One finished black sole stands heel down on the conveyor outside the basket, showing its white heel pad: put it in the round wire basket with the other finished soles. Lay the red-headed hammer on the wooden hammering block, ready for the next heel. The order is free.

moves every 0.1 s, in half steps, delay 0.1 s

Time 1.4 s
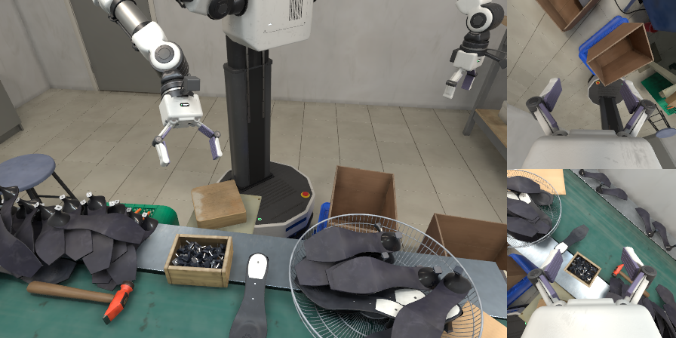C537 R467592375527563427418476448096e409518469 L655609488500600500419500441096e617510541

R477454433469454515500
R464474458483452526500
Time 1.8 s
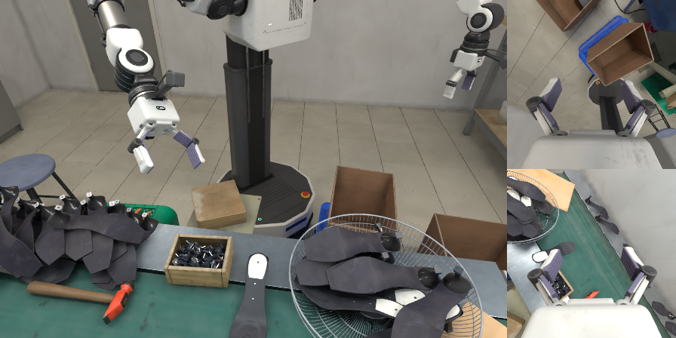C537 R462585361544555429443456431096e413518465 L655609488500600500419500441096e617510541

R414524504517472548500
R397528509523480555500
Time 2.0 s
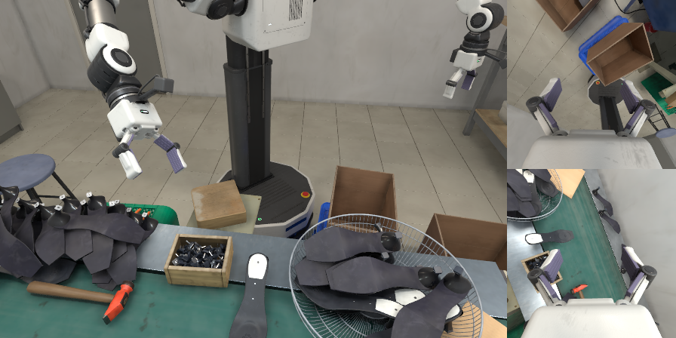C537 R454588360544564437459452423096e414519465 L655609488500600500419500441096e617510541

R385526513527490556500
R378518515528498554500
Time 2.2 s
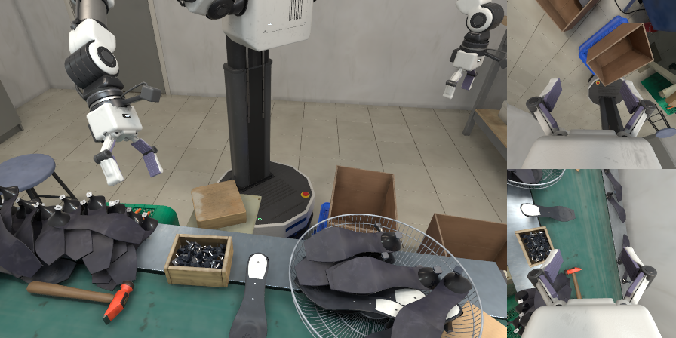C537 R440591360531579447476453415096e416519463 L655609488500600500419500441096e617510541

R379510519527504552500
R387498520523508548500
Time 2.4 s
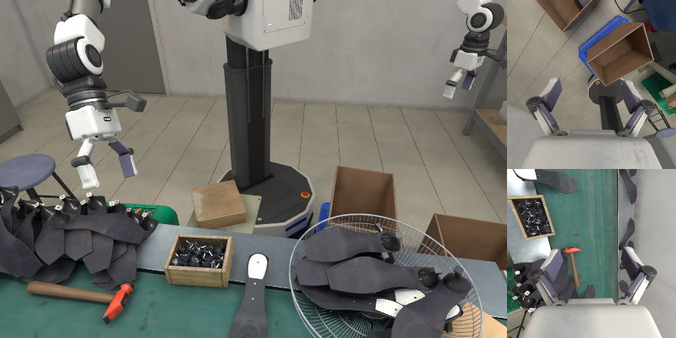C537 R428593362517588455483457411096e417519462 L655609488500600500419500441096e617510541

R402490521519510543500
R424486518515510535500
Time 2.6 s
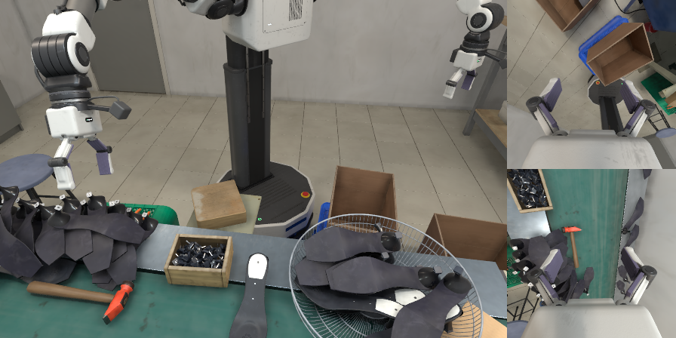C537 R420593363505591459486460409096e418520462 L655609488500600500419500441096e617510541

R446488515510510525500
R469490510506506515500
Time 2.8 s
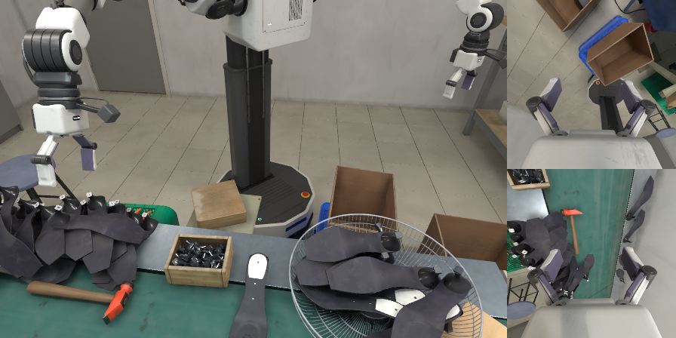C537 R411592364493593465486464408096e419520461 L655609488500600500419500441096e617510541

hold
R498496506501500503500
